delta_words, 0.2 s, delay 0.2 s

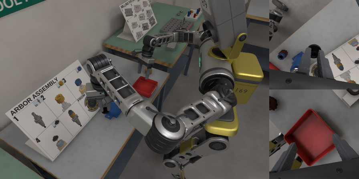R 60 740 898, -15 95 -28, -50 17 85, 78. L -111 564 476, 0 100 0, -99 0 -17, 15. Base. Camera 1642, 1 70 72, 100 -1 0

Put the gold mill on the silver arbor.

R right 23 down 3 away 45 tipaway 6 cw 16 tipleft 3 L right 0 close 15
